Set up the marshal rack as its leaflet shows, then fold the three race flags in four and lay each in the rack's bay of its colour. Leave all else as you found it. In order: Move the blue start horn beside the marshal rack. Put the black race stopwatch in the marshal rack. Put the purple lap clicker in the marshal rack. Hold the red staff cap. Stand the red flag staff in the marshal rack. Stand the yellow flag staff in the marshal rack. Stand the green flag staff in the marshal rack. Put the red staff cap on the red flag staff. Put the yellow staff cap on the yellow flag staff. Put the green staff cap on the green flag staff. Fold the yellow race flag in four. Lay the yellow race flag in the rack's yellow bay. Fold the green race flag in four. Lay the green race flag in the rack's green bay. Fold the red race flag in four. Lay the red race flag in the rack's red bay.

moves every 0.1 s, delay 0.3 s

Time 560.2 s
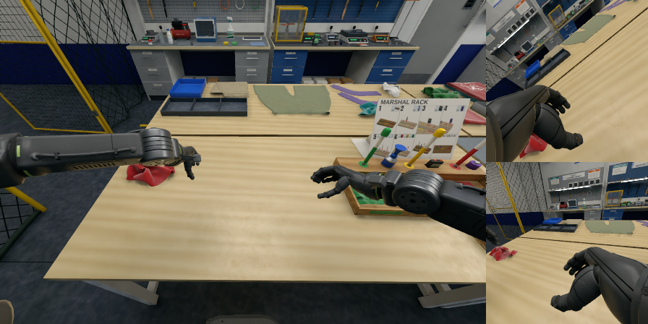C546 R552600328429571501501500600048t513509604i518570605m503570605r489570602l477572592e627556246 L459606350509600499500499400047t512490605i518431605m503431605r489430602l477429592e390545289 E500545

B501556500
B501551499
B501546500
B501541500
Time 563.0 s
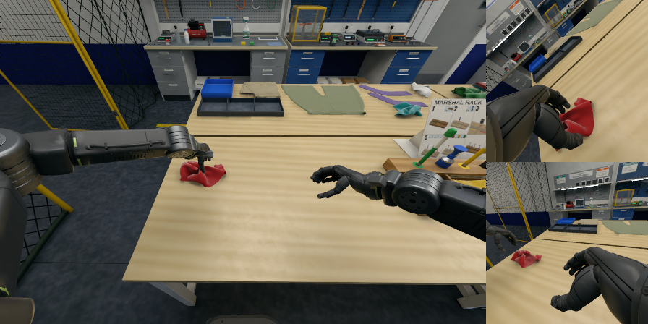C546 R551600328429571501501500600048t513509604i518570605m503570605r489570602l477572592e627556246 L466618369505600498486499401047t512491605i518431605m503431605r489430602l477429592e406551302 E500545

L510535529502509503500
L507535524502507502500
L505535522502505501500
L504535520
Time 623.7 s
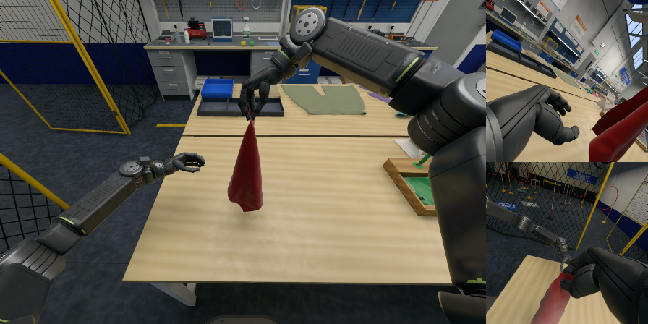C546 R504557349489591459404500526000t512538602i517546605m503547604r490542602l477544592e577533306 L464613364594518472472500404033t513482604i517437605m503436605r489436602l477434591e399596279 E500545

L541517521500510500500
L534513513500507500500
L522508506500504501500
hold
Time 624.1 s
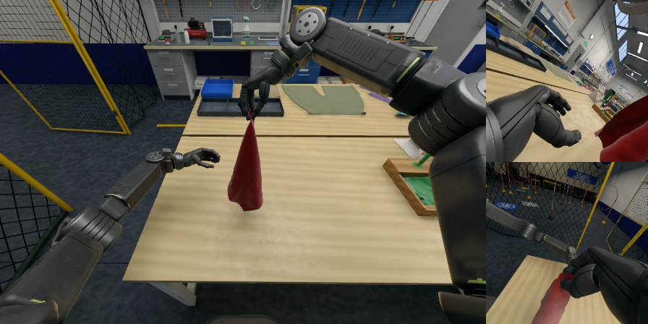C546 R504557349489591459404500526000t512538602i517546605m503547604r490542602l477544592e577533306 L475618372591517461460500408036t513485604i517436605m503436605r489436602l477434591e420594295 E500545

hold
hold
hold
hold
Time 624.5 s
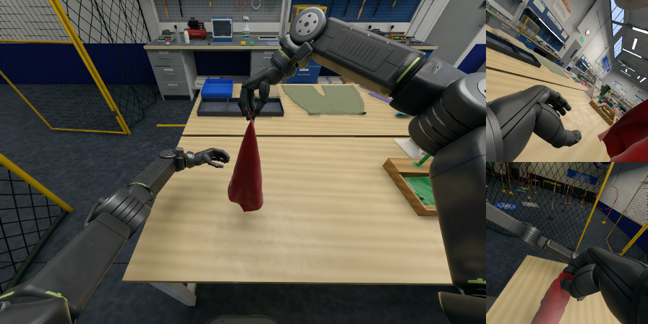C546 R504557349489591459404500526000t512538602i517546605m503547604r490542602l477544592e576533305 L480620374589517458457500410036t513485604i517436605m503436605r489436602l477434591e430591301 E500545

hold
hold
hold
hold
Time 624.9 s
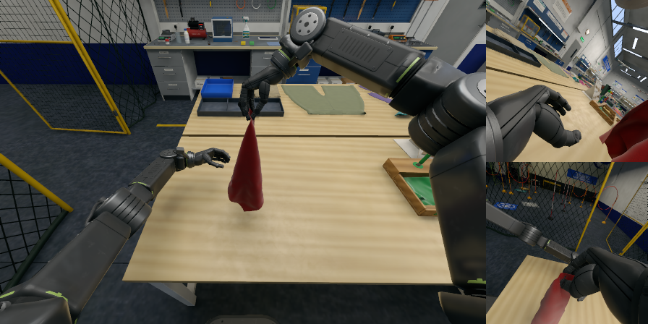C546 R504557349489591459404500526000t512538602i517546605m503547604r490542602l477544592e577533306 L480621374589517458457499410036t513485604i517436605m503436605r489436602l477434591e430591301 E500545

L500498497
L500497496
hold
hold
L500498497
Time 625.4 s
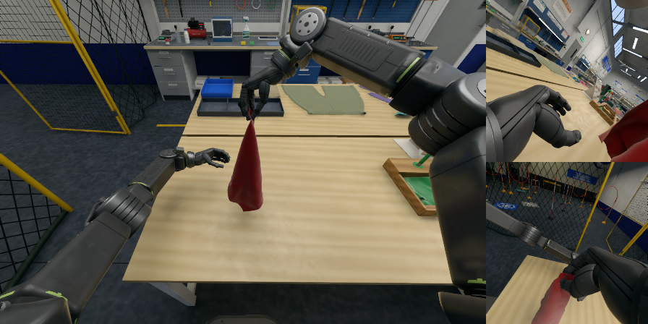C546 R504557349489591459404500526000t512538602i517546605m503547604r490542602l477544592e577533306 L480621374589517458457499410036t513485604i517436605m503436605r489436602l477434591e430591301 E500545

hold
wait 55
L503499492500499500500t500499500i500501500m500501500r500501500l500501500
L506498486500498499500t500497500
L511498478500496499500t500491499i500504500m500502500
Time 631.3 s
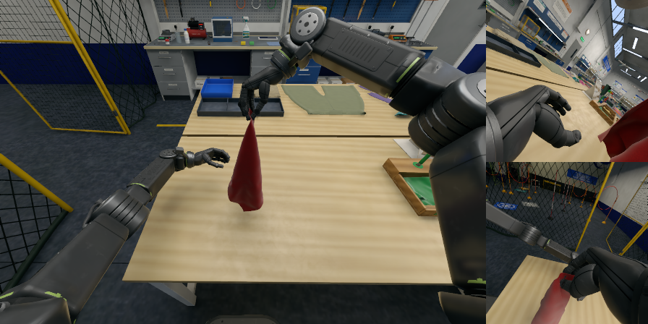C546 R504557349489591459404500526000t512538602i517546605m503547604r490542602l477544592e577533306 L480620374589517458457499410036t513485604i517436605m503436605r489436602l477434591e429592300 E500545

L514497472500495498500t500498500i500501500m500501500e467523470
L516497471500494498500t500502500
L516497472500494498500t500504501
L517497477500494498500
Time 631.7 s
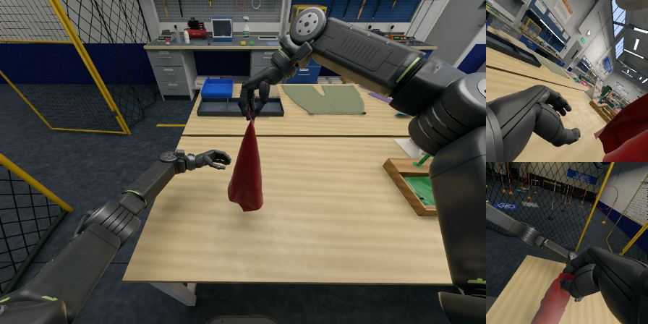C546 R504557349489591459404500526000t512538602i517546605m503547604r490542602l477544592e577533305 L483620369590517461460500408029t513480604i517439605m503438605r489436602l477435591e421598293 E500545

L517498482500494498500
L517498487
L517499490
L517500492
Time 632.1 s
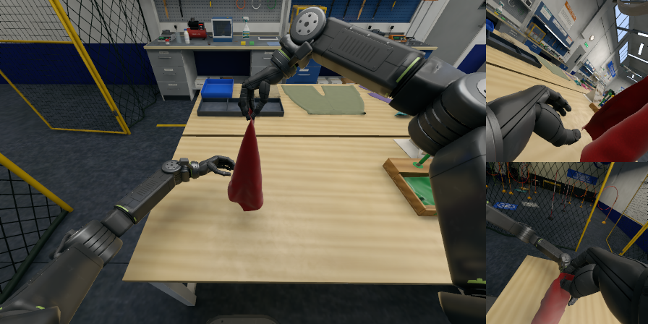C546 R504557349489591459404500526000t512538602i517546605m503547604r490542602l477544592e577533306 L488619362593515467467500406033t513484605i517438605m503438605r489436602l477435591e413602285 E500545

L517500494
L516500495
L515500496
L515499496
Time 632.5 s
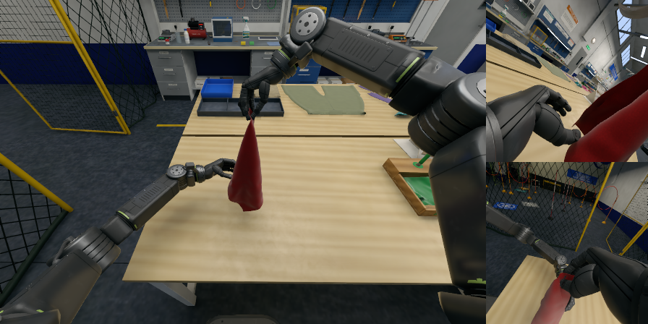C546 R504557349489591459404500526000t512538602i517546605m503547604r490542602l477544592e576533306 L494619359594514469468501405033t513484605i517438605m503438605r489436602l477435591e414604284 E500545

L515499496
L513498497
L511499498
hold
